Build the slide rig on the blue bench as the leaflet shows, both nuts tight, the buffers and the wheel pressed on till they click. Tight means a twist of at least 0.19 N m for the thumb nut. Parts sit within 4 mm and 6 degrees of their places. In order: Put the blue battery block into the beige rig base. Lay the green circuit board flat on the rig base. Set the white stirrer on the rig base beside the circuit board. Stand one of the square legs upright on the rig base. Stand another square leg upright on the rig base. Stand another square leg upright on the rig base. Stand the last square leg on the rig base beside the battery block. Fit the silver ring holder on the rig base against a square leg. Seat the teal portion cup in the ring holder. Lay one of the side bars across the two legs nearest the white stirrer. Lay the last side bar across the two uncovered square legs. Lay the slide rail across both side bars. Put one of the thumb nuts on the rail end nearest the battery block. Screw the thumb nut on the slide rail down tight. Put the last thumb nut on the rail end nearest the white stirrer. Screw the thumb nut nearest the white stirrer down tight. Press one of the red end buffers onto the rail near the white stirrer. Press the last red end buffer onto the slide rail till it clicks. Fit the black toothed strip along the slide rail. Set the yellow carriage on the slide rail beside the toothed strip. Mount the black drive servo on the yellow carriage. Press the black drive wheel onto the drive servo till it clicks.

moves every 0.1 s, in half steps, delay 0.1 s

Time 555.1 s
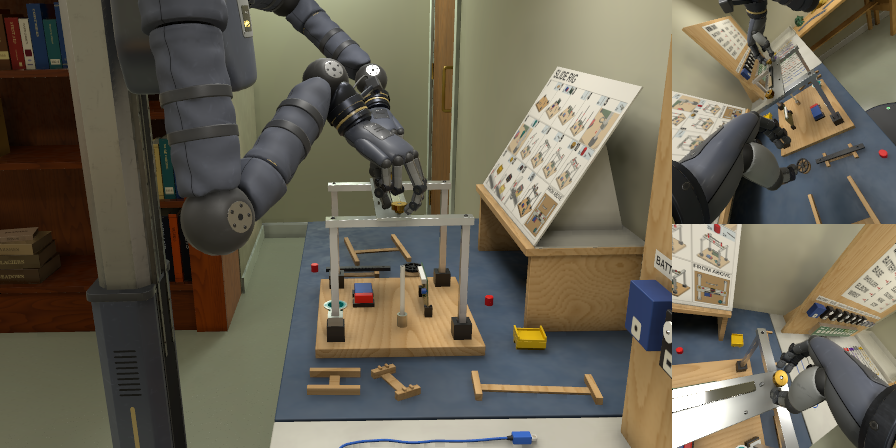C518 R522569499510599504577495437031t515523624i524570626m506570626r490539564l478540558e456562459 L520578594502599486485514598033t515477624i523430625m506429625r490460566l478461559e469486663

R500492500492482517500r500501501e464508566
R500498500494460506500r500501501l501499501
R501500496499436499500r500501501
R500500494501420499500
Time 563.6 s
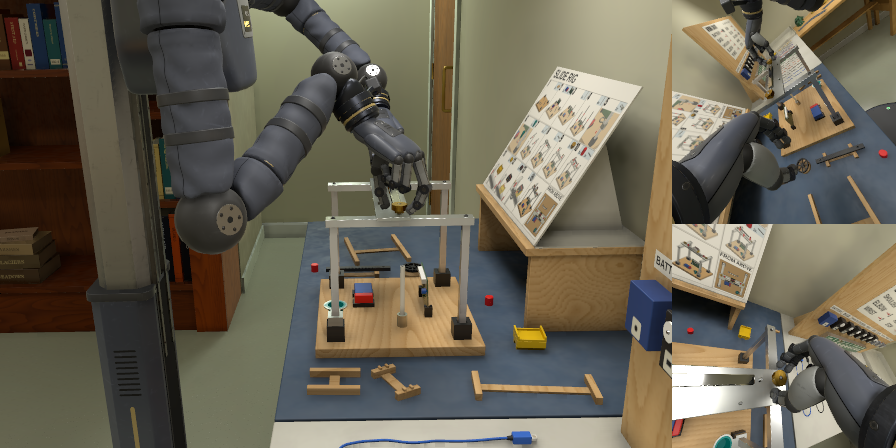C518 R522568499500600500587500451032t515524625i524570626m506570626r490541563l478539556e456561458 L520578594502599486485514598033t515477624i523430625m506429625r490460566l478461559e469486663

R500490500500480500500r500500502e494498489
R500498500500458500500r500500502l501500502e477496472
R499502499500434500500m500500499e479488438
R500500497500416500500e496474404
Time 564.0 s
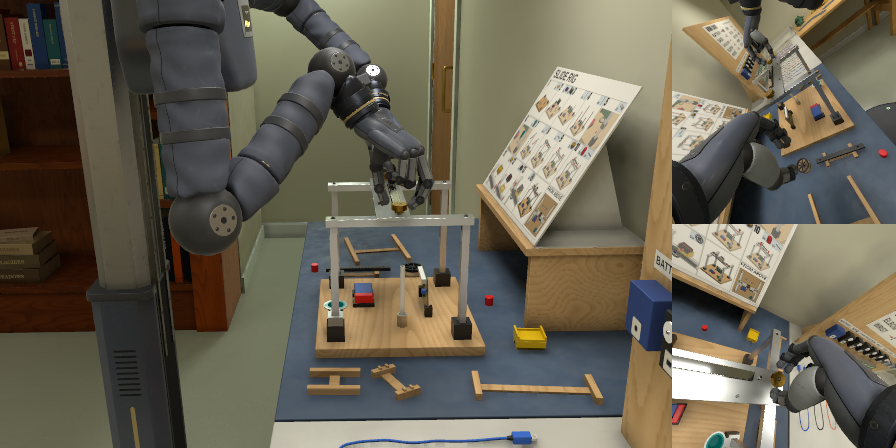C518 R522567499500600499598500480031t515524625i524570626m506570626r490541566l479539559e453560451 L520578594502599486485514598033t515477624i523430625m506429625r490460566l478461559e469486663

R500500497500408500500l500500501e508460388
R501500499503408500500e518448387
R500500500503408500500
R500500500501408501500
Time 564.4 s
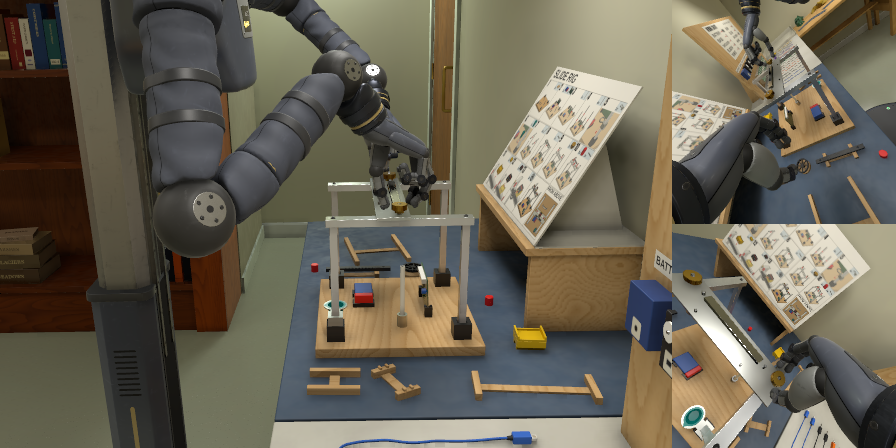C518 R522568499500600499588501547031t515524625i524570626m506570625r490541566l479539559e458550428 L520578594502599486485514598033t515477624i523430625m506429625r490460566l478461559e469486663

R500498500501408501500
R501498499503408500500
R501500499503408500500e553450462
R501500499501408501500e559466488
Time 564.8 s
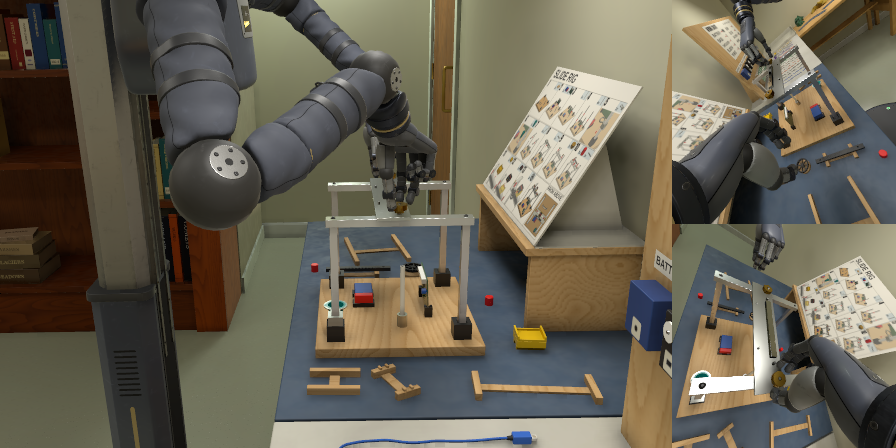C518 R522568499500600499538501593031t515524625i524570626m506570625r490541566l479539559e469537415 L520578594502599486485514598033t515477624i523430625m506429625r490460566l478461559e469486663

R501498501501408501500e564478506
R501498501501406501500e568488519
R500498500501406501500e570494532
R500498500501408501500e573490537
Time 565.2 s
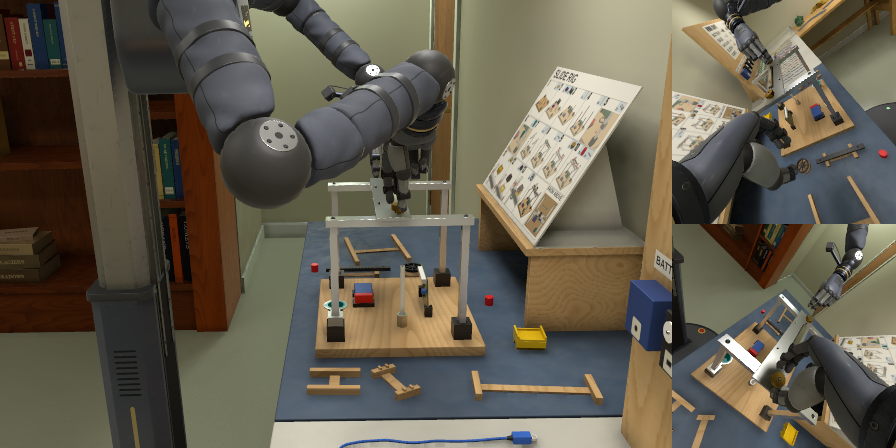C518 R522567499501600500469500595031t515524625i524570626m506570625r490541566l479539559e483534418 L520578594502599486485514598033t515477624i523430625m506429625r490460566l478461559e469486663

R501500501500408500500e577484541
R501500501499412501500
R500498500499430501500
R500500500500450500500e540484525
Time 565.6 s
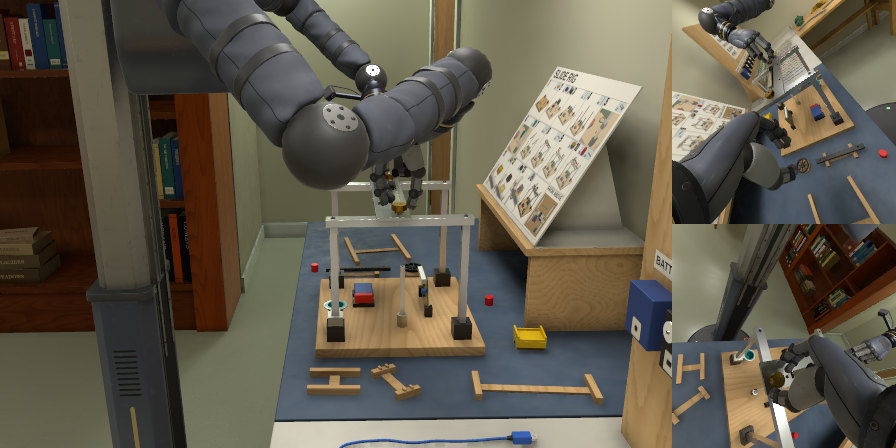C518 R522567499500600500419500559031t515524625i524570626m506570625r490541566l479539559e497531427 L520578594502599486485514598033t515477624i523430625m506429625r490460566l478461559e469486663

R499506499500474500500
R499510496
R499510499
R500506500
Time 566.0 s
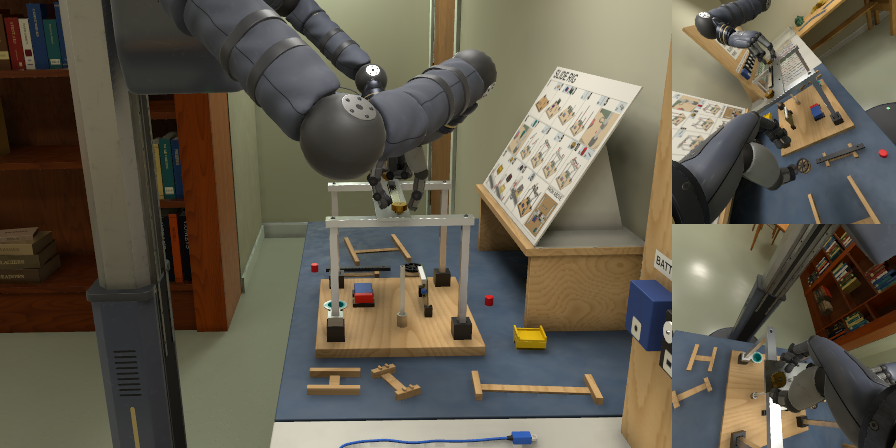C518 R522569499500600500413500549031t515524625i524570626m506570625r490541566l479539559e499530428 L520578594502599486485514598033t515477624i523430625m506429625r490460566l478461559e469486663

hold
Rt500502499i500497499
Rt500507499i500493499m500496500
Rt500506500i500494500
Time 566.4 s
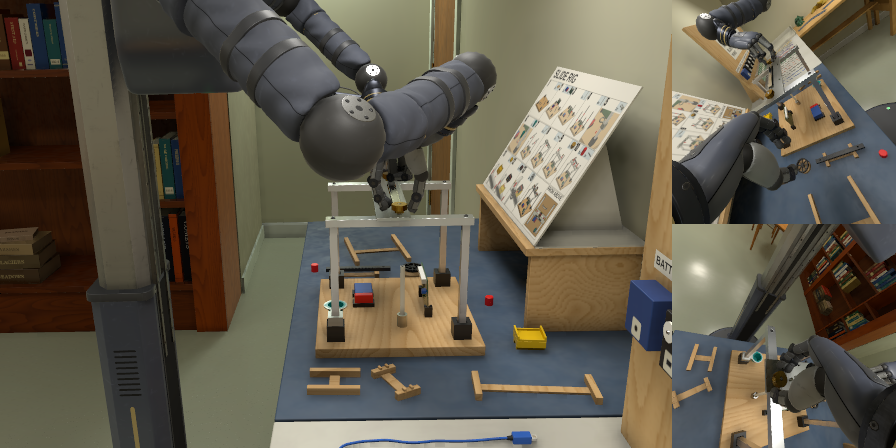C518 R522569499500600500413500549027t515526624i524566625m506569625r490541566l479539559e499530428 L520578594502599486485514598033t515477624i523430625m506429625r490460566l478461559e469486663

Ri500496500m500496500
Rt500501500i500495500m500496500
Rt500499500i499500500m500496501
Rm500496501
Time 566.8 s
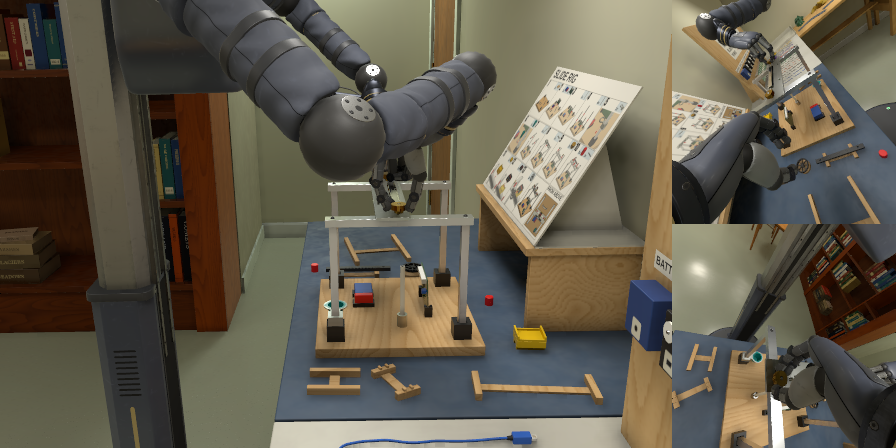C518 R522569499500600500413500549021t515528625i524563626m506564625r490541566l479539559e499530428 L520578594502599486485514598033t515477624i523430625m506429625r490460566l478461559e469486663

Ri500501500m500495500
Rt500505499i500497499m500498499
Rt501510498i500495499m500497498r500500498l500500499
Rt501515496i499493498m500495497r500500497l500500497
Rt501513496r500500497l501500497
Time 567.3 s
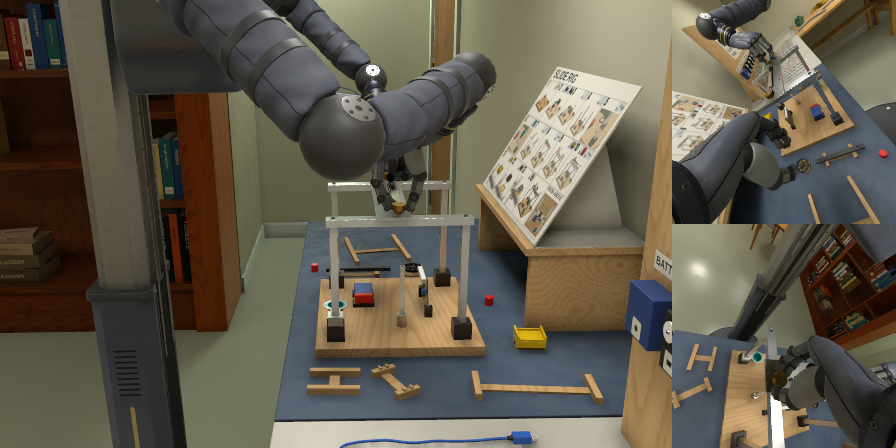C518 R522569499500600500413500549018t515529624i524562625m506562625r490541564l479539558e499530428 L520578594502599486485514598033t515477624i523430625m506429625r490460566l478461559e469486663

R500500500500508500500t500509498i499495499m500496498r500500497
R501500499500522500500r500500497l501501498
R500500497500540500500r500500497l500500498
R499500499500558500500t501509498i499496499r500500497l500500498
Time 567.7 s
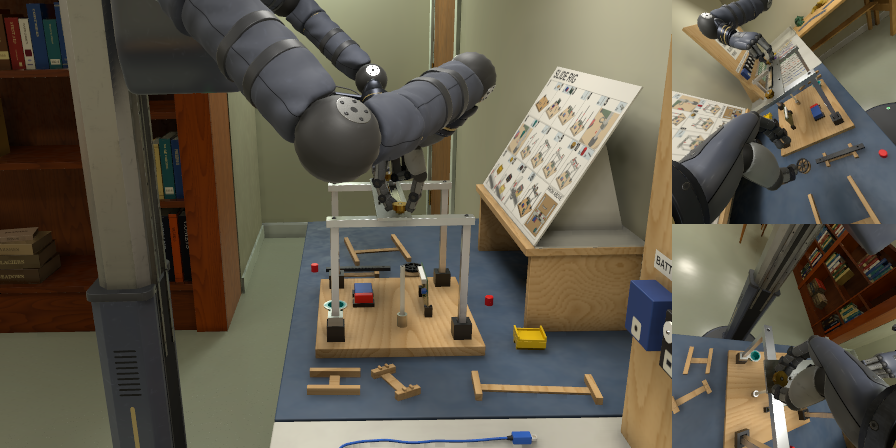C518 R522569499500600500422500563018t514529624i524561625m506563625r490541561l479540555e496531426 L520578594502599486485514598033t515477624i523430625m506429625r490460566l478461559e469486663

R499500499500566500500t503509498m500495498l500500498
R500498500500568500500t503510498r500501497l500501498
R499500501500570500500t503511497m500494498l500501498
R499500501501570499500t503512496i499495498m499493497
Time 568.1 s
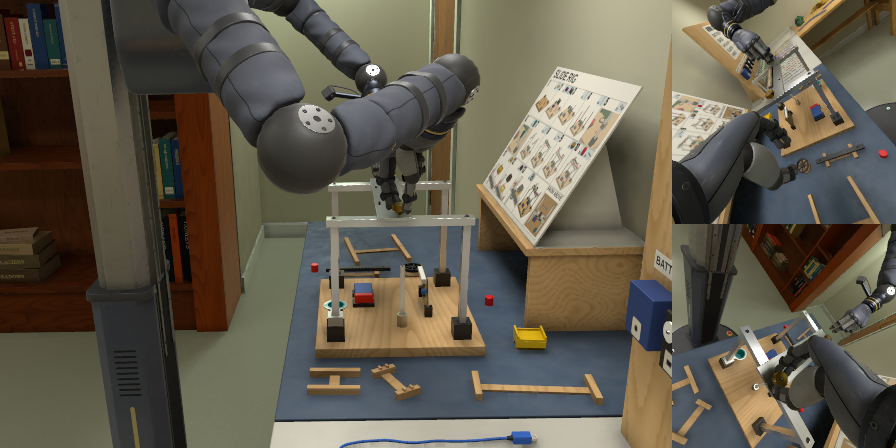C518 R522569499500600499464500593018t514529624i523561625m507563625r490541557l479541552e486531418 L520578594502599486485514598033t515477624i523430625m506429625r490460566l478461559e469486663

R500500500501568499500t502511497m499494498r499501499l500501499
R500500500500568500500t502509498i500496499l500501499
R499500499500568500500m500495498r500501499
R499500499500570500500r500501499
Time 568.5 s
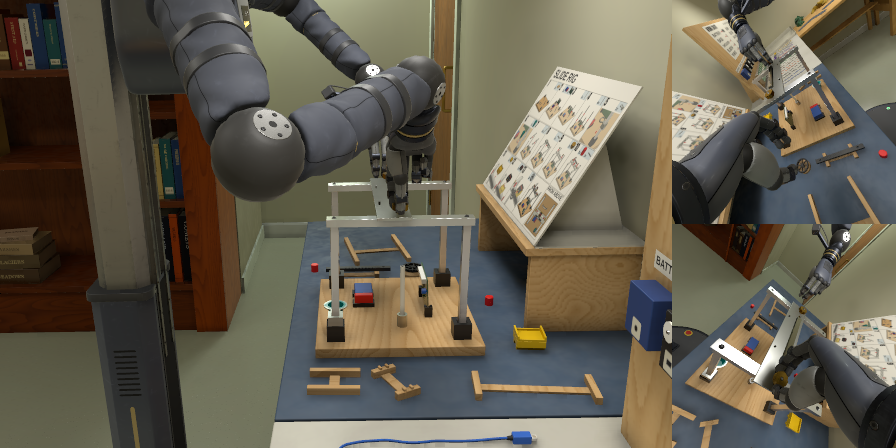C518 R522569499500600500515500599018t515529624i524561625m506563625r490542556l478542551e475531412 L520578594502599486485514598033t515477624i523430625m506429625r490460566l478461559e469486663

R500500500500570500500t502509498
R500500500500568500500
R500500500499568499500t502511497i499495498m500494498
R500500500499570499500t502513497i499494498e461548537
